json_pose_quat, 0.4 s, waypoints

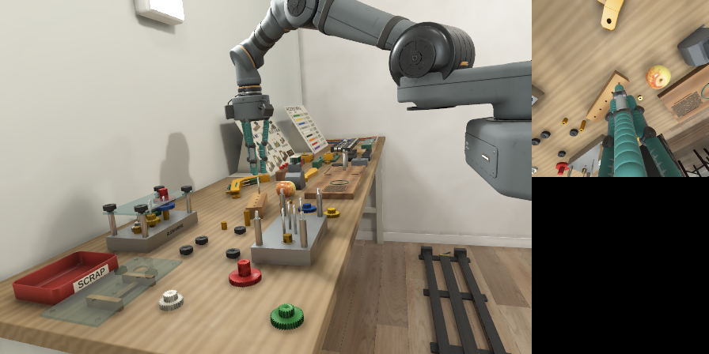R 633 -250 901, 0 0 -100, 3 -100 0, 19. Base. Camera 268 638 1062, 35 -92 -19, -94 -34 -8
{"arm": {"position": [0.633, -0.250, 0.901], "rotation": [0.001, -1.000, -0.017, 0.001], "gripper": 0.019}, "base": [0.000, 0.000, 0.000]}

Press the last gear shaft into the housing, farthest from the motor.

{"arm": {"position": [0.633, -0.251, 0.881]}}
